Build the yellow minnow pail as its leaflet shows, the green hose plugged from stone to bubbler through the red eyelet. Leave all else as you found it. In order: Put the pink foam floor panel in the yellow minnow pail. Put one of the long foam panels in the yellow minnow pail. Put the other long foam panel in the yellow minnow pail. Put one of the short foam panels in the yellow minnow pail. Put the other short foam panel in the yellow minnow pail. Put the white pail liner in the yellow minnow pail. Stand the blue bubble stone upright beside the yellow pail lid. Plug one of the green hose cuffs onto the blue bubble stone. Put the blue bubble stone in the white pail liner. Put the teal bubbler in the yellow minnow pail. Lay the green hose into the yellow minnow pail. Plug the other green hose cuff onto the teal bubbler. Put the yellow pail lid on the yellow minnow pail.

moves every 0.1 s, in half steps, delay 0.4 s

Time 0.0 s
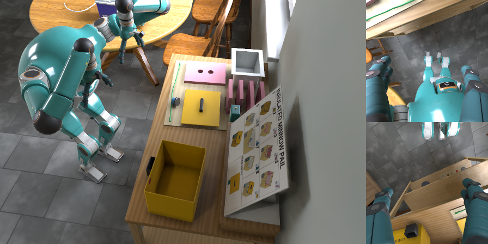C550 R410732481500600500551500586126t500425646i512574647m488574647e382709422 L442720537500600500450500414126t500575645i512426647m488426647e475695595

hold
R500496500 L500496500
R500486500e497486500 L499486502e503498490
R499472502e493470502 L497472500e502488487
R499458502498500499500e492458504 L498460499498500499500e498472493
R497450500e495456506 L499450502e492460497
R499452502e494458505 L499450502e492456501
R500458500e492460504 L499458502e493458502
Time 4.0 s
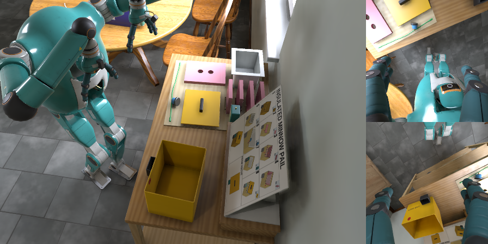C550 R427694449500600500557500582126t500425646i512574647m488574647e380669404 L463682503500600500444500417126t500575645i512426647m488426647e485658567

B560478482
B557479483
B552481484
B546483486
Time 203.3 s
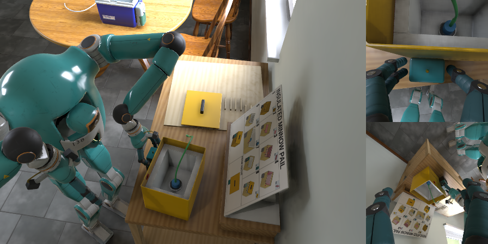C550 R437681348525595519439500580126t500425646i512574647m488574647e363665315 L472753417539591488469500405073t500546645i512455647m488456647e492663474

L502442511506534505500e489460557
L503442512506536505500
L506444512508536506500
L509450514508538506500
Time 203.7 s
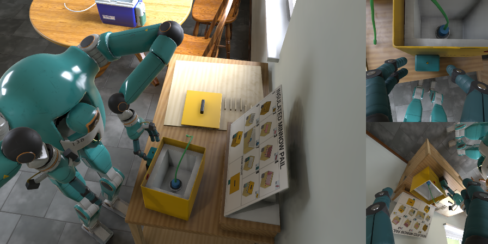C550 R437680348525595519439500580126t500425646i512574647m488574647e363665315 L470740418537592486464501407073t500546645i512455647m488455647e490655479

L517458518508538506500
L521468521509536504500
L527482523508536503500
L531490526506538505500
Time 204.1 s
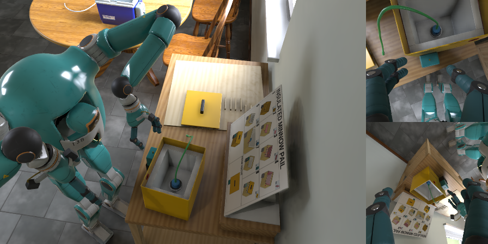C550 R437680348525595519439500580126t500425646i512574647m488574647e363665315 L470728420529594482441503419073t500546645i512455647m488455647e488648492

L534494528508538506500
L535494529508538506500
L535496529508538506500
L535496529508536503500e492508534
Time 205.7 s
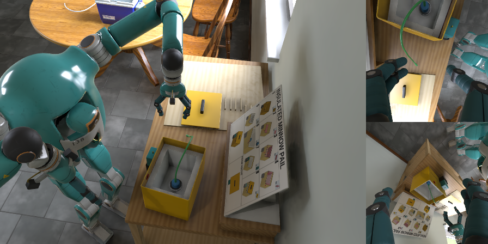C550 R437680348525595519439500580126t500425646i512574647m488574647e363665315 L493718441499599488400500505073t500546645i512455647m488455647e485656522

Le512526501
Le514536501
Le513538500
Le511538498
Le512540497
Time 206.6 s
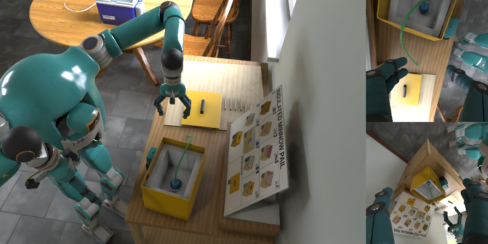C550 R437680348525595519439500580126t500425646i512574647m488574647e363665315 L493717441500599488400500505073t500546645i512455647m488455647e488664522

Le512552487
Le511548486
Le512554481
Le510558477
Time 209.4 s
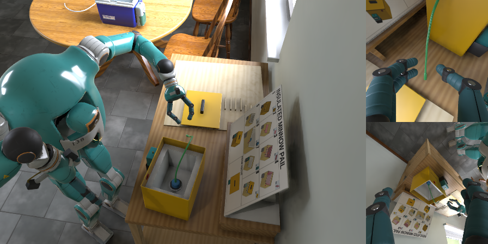C550 R437681348525595519439500580126t500425646i512574647m488574647e363665315 L503752461534563430407510463034t500526646i512475646m488475646e442725564

L502504497
L509514484497502500500
L518524473
L521528466498502499500
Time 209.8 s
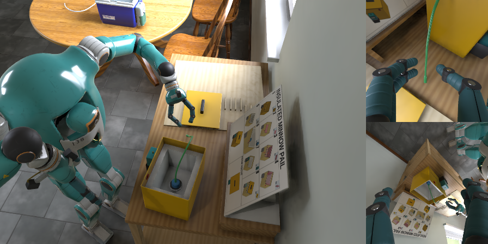C550 R437680348525595519439500580126t500425646i512574647m488574647e363665315 L504753460535563430408510463034t500526646i512475646m488475646e443727562

L520528467498502499500
L515524474
L511518478
L509516482498500499500
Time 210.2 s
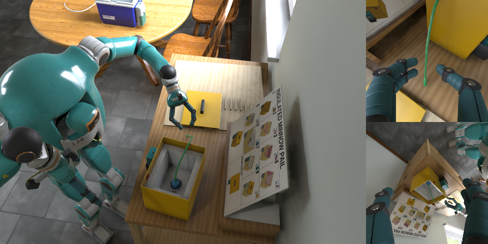C550 R437680348525595519439500580126t500425646i512574647m488574647e363665315 L506756457534562429407510464034t500526646i512475646m488475646e446729560

L506514485
L503508490
hold
hold
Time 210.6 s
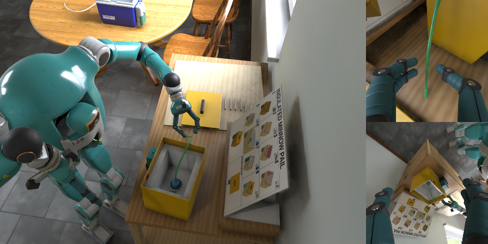C550 R437680348525595519439500580126t500425646i512574647m488574647e363665315 L509761450533561429407510465034t500526646i512475646m488475646e449734555

hold
Lt500495500i500505500m500504500
hold
Lt500495500m500505500
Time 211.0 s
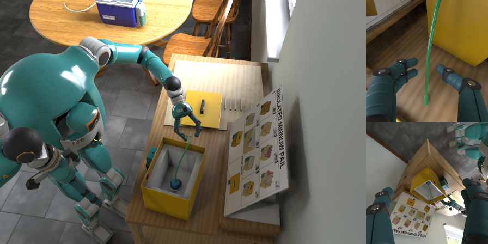C550 R437680348525595519439500580126t500425646i512574647m488574647e363665315 L510763448534561428407510465034t500526646i512475646m488475646e450736552

Lt500495500i500505500m500505500
Lt500495500i500504500m500504500
Lt500495500i500504500m500505500
Lt500495500i500505500m500505500
Lt500495500
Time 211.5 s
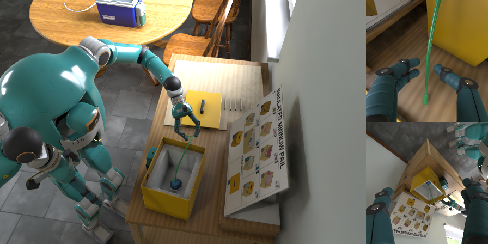C550 R437680348525595519439500580126t500425646i512574647m488574647e363665315 L510763448534561428407510465025t500521646i512479646m488479646e450736553

Lt500495500i500505500m500505500
Lt500495500i500505500m500505500
Lt500495500i500505500
Lt500495500i500505500m500505500
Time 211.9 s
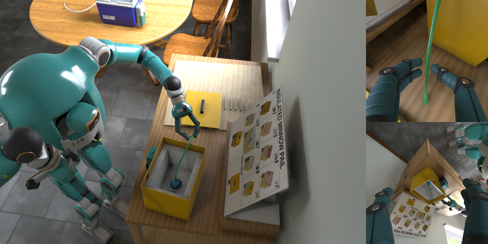C550 R437680348525595519439500580126t500425646i512574647m488574647e363665315 L510763448534561428407510465014t500515646i512484646m488484646e450736553

Lt500495500i500505500m500505500
Lt500494500i500506500m500505500
Lt500493499i500506499m500506499
Lt500498499i500507499m500507499
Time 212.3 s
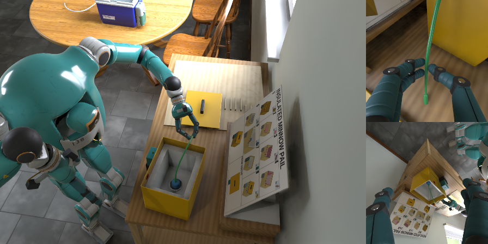C550 R437680348525595519439500580126t500425646i512574647m488574647e363665315 L510763448534561428407510465004t500510646i512489647m488489647e450736553

Li500509499m500508499
Lt500498498m500503499
Lt500492497i500505498m500504498
Lt500489496i500504497m500505497
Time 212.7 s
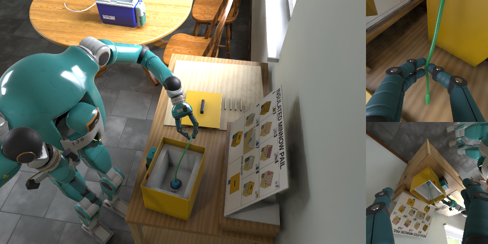C550 R437680348525595519439500580126t500425646i512574647m488574647e363665315 L510763448534561428407510465001t500508647i512491648m488490648e450736553

L502494501503498502500
L502480501508496506500
L501464498513494510500
L501452496518494513500
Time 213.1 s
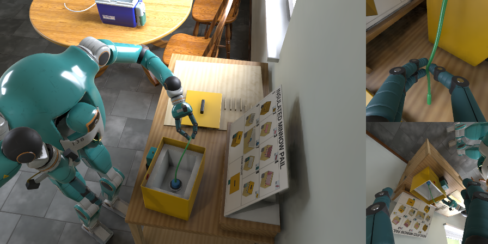C550 R437680348525595519439500580126t500425646i512574647m488574647e363665315 L510763448534561428407510465000t500510647i512494649m488492648e450736553

L501444496521492516500
L501440496524490515500
L501440496524488515500
L500440493522488517500
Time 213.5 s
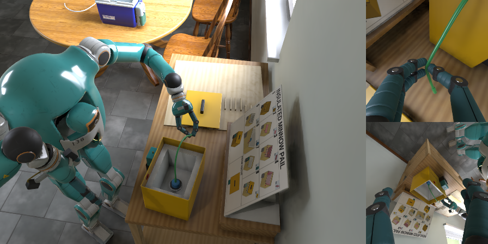C550 R437680348525595519439500580126t500425646i512574647m488574647e363665315 L510758448533567434408507462000t500509647i512492648m488492648e454733552

L498440486524490518500
L495436474524490518500e575456424
L490434457525490517500e577458402
L485430441527488518500e576454377
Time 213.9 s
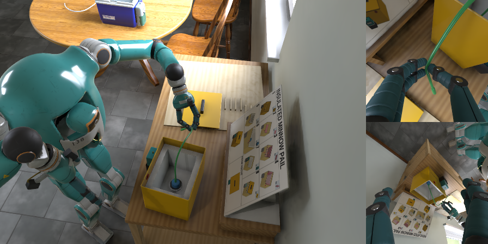C550 R437680348525595519439500580126t500425646i512574647m488574647e363665315 L510745448529581448410504456000t500509647i512492648m488492648e469723546

L480422430527488518500e568434368
L477424425525488519500e556410374
L478428426524486518500e539398386
L482438434522484517500e522404401
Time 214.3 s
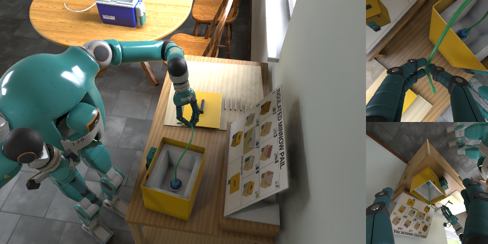C550 R437681348525595519439500580126t500425646i512574647m488574647e363665315 L509732441521592466414501449000t500509647i512492648m488492648e484713530

L484448442516480515500e509418419
L485466454510474513500e502440438
L486478462506470512500e497456455
L489490469503468510500e495464471
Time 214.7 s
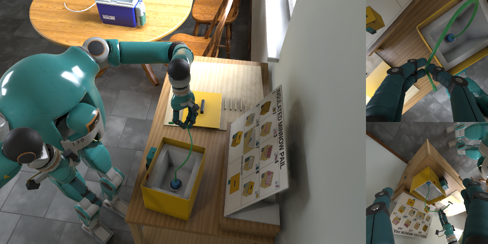C550 R437681348525595519439500580126t500425646i512574647m488574647e363665315 L504717426509599486420499440000t500509647i512492648m488492648e497696504

L489494474501466508500e496468479
L490498477500466510500e496472482
L489500474502466511500e496474482
L489498474501466508500e493470482
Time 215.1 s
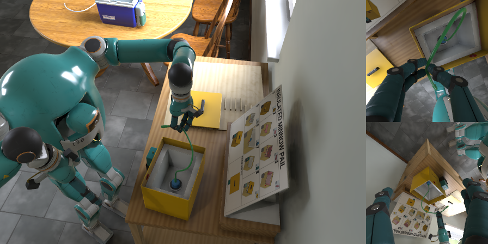C550 R437680348525595519439500580126t500425646i512574647m488574647e363665315 L501710417501600495433497425000t500509647i512492648m488492648e497682489

L488498476501464508500e495472484
L490496477501464508500e495476484
L490500477502466511500e496490479
L490496477503466510500
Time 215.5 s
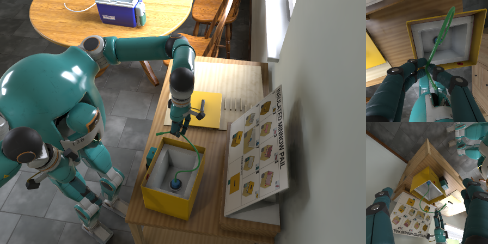C550 R437680348525595519439500580126t500425646i512574647m488574647e363665315 L498710411495600496455494411000t500509647i512492648m488492648e496675485

L490496477503466510500
L488500476501464508500
L488498476501464508500
L488498476503466510500
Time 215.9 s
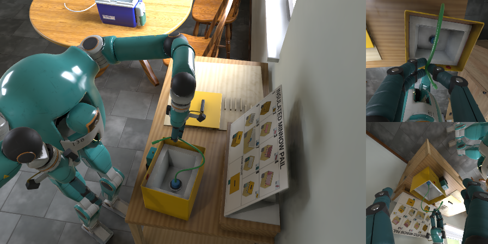C550 R437680348525595519439500580126t500425646i512574647m488574647e363665315 L496709406489599495481493402000t500509647i512492648m488492648e495671481

L490498477503466510500
L490498477501464508500
L489498479501466508500
L489498479501468508500
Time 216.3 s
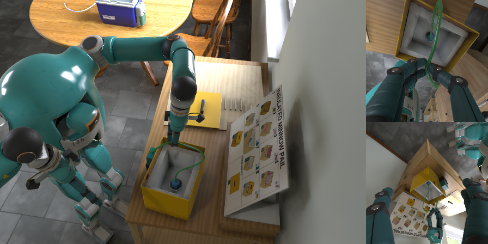C550 R437681348525595519439500580126t500425646i512574647m488574647e363665315 L493709401484598494507495400000t500509647i512492648m488492648e494670477

L489498482501472508500
L491500486501478506500
L496500492499486504500
L500500497500494503500
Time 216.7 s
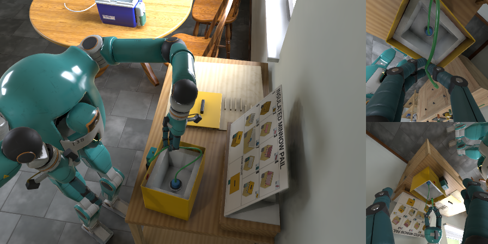C550 R437680348525595519439500580126t500425646i512574647m488574647e363665315 L491708396479597490533498406000t500509647i512492648m488492648e494670474

hold
L500500500
hold
hold
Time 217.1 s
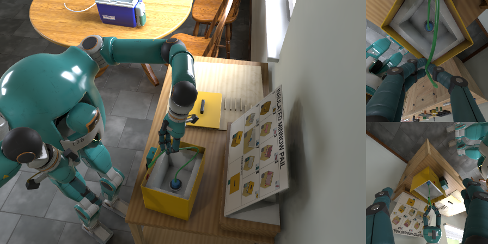C550 R437680348525595519439500580126t500425646i512574647m488574647e363665315 L489708393477596487546500411000t500509647i512492648m488492647e493671472

hold
L506510499496506499500
L513524500492512497500
L518536499488516496500
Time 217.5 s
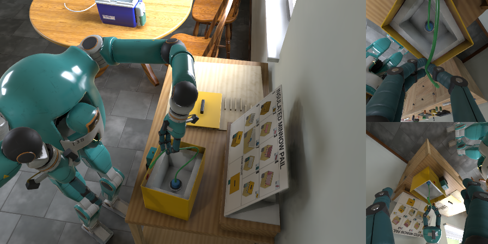C550 R437680348525595519439500580126t500425646i512574647m488574647e363665315 L489708393477596488546500411000t500509647i512492648m488492647e493671472

L521542499485520496500
L523546500484522495500
L524546501484522495500
L523546500485522496500
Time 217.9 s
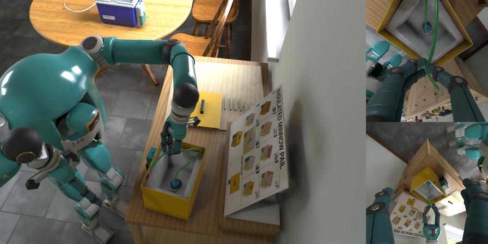C550 R437681348525595519439500580126t500425646i512574647m488574647e363665315 L491711393477596486541496409000t500509647i512492648m488492647e494672473

L520544497485522496500
L515536494487520498500
L510528493490520497500
L504524491492522497500
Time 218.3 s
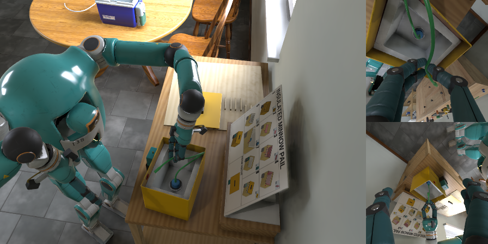C550 R437680348525595519439500580126t500425646i512574647m488574647e363665315 L496721393477595478525484405000t500509647i512492648m488492647e496679477

L500520490494522498500
L498516489494522498500
L498516489495522496500
L498516489495520496500
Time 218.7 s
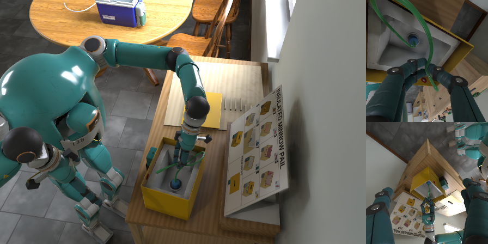C550 R437680348525595519439500580126t500425646i512574647m488574647e363665315 L499728392476593474510475404000t500509647i512492648m488492647e496685479

L498518489497520498500
L498516489496522499500
L498516489494522498500
L498512489494520498500
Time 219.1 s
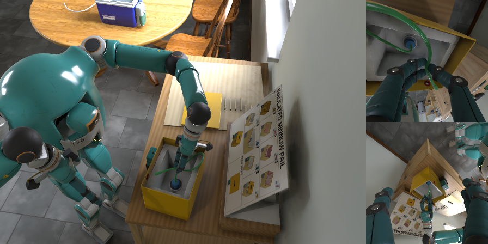C550 R437680348525595519439500580126t500425646i512574647m488574647e363665315 L499732389473593474493471404000t500509647i512492648m488492647e496688476

L497510488497520498500
L497506488498518499500
L497506488497518500500
L496504489497518500500
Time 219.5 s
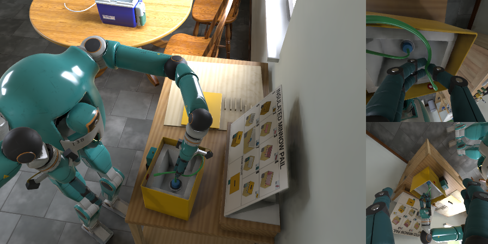C550 R437681348525595519439500580126t500425646i512574647m488574647e363665315 L498736387470592475478468408000t500509647i512492648m488492647e495690473

L496504489497518500500
L497504488497516500500
L497504488497516500500
L496504489497518500500
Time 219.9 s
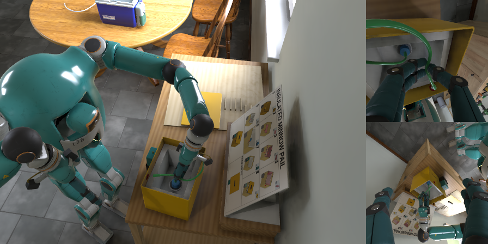C550 R437680348525595519439500580126t500425646i512574647m488574647e363665315 L498737384467592478465466413000t500509647i512492648m488492647e494691468

L496504489497518500500
L497504488498518499500
L497504488498518499500
L496504489497518500500
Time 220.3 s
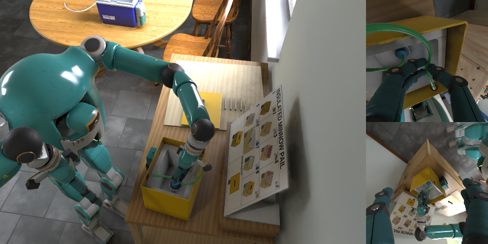C550 R437680348525595519439500580126t500425646i512574647m488574647e363665315 L497738382464591480454465419000t500509647i512492648m488492647e492692464

L496504489497518500500
L498502489497518500500
L497504488498518499500
L496504489498516499500
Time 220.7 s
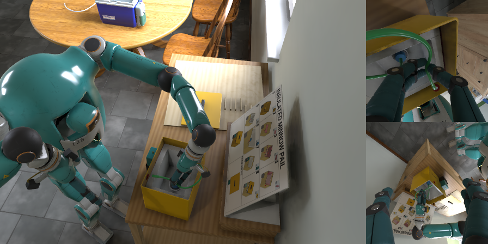C550 R437680348525595519439500580126t500425646i512574647m488574647e363665315 L496739379462591484443463426000t500509647i512492648m488492647e490692458

L497502490497512500500
L499500494497508500500
hold
hold
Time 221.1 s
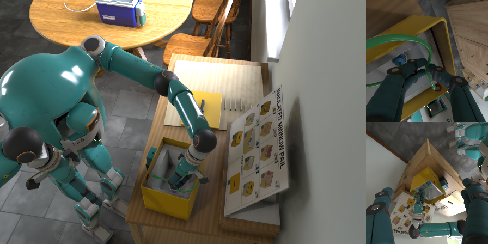C550 R437680348525595519439500580126t500425646i512574647m488574647e363665315 L495740377460591488434462435000t500509647i512492648m488492647e487691453

hold
L500502500503496500500
L500502503503494500500
L500502503502494501500
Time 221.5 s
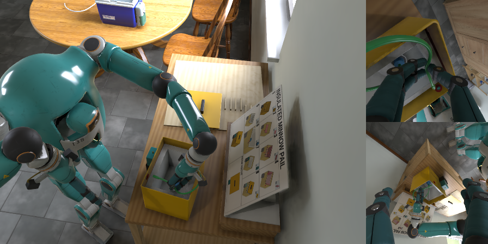C550 R437680348525595519439500580126t500425646i512574647m488574647e363665315 L495740376459591488431461439000t500509647i512492648m488492647e486691450

L500502503503494502500
L499502502503494502500
L499502502503494500500
L500502503503494500500
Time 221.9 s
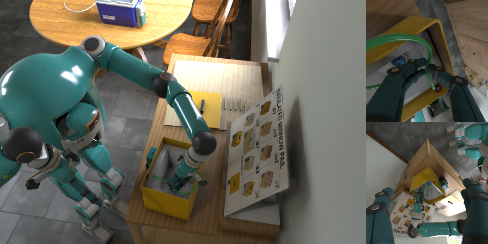C550 R437681348525595519439500580126t500425646i512574647m488574647e363665315 L495740376460591488432462437000t500509647i512492648m488492647e486691450

L500502503502494501500
L500502503503494502500
hold
L499500502503496500500
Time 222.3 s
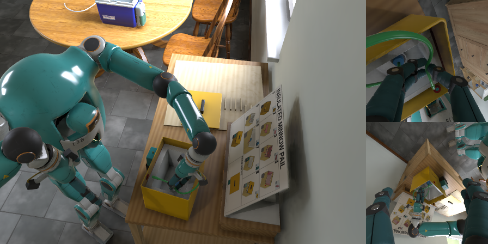C550 R437681348525595519439500580126t500425646i512574647m488574647e363665315 L495740377460591489436463433000t500508647i512492648m488492647e486691451

L499500502503494500500
L499502502503494502500
L499502502503494502500
L499502502503494500500
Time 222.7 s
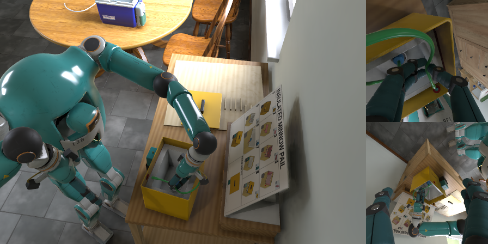C550 R437681348525595519439500580126t500425646i512574647m488574647e363665315 L495741377459590489439463430000t500508647i512492648m488492647e486692451

L502502501503494500500
hold
L500500500
hold
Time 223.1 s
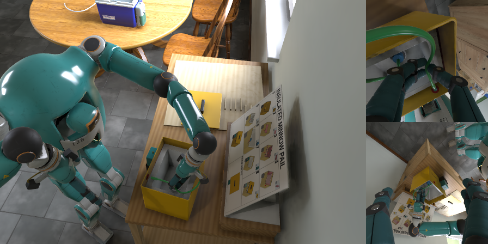C550 R437681348525595519439500580126t500425646i512574647m488574647e363665315 L494741378459590489442465426000t500508647i512492648m488492647e486692451

hold
L496500502
L492500507
L491500508
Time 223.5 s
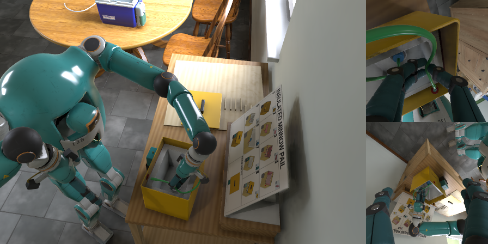C550 R437680348525595519439500580126t500425646i512574647m488574647e363665315 L495741378459591489444465425000t500508647i512492648m488492647e487692452

L492500507
L495500504
hold
hold
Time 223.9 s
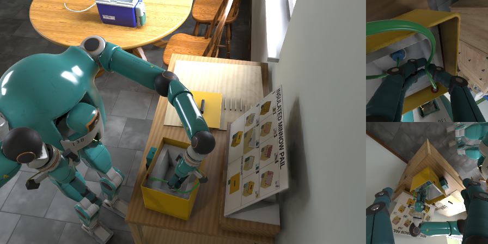C550 R437680348525595519439500580126t500425646i512574647m488574647e363665315 L493741379459591489444466425000t500508647i512492648m488492647e487692453

L500500500
hold
L497500500
L496500502
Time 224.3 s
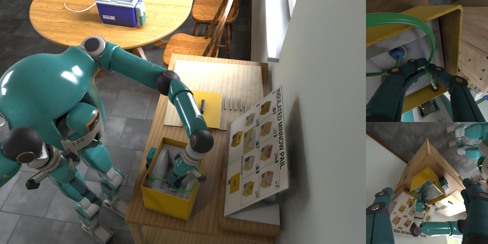C550 R437680348525595519439500580126t500425646i512574647m488574647e363665315 L493741379459591489444466425000t500508647i512492648m488492647e488693455

L495500504
L492498504
L492500504
L490500503
L490502503
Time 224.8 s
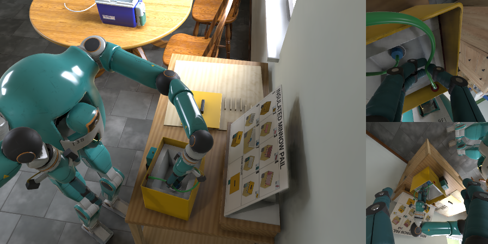C550 R437680348525595519439500580126t500425646i512574647m488574647e363665315 L492741379459591489444466425000t500508647i512492648m488492647e488693455

L492500501
L493500502
L492500504
L493502502
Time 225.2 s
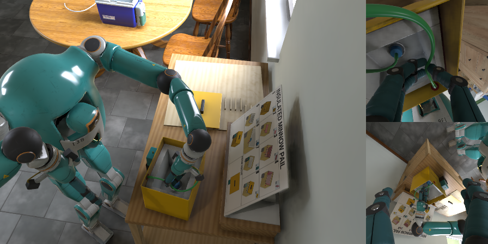C550 R437680348525595519439500580126t500425646i512574647m488574647e363665315 L490741380459591489444466425000t500508647i512492648m488492647e489693457

hold
hold
L493500502
L484500505
